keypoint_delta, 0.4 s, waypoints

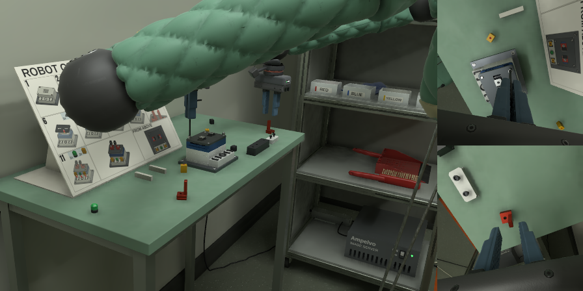R 184 349 1427, 0 100 0, -76 0 65, 26. L -61 288 1116, 0 100 0, -51 0 86, 3. Base. Camera 1224, 1 32 95, 100 -4 0

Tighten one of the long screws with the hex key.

R500500500 L500506500501499496497499504 B500500500
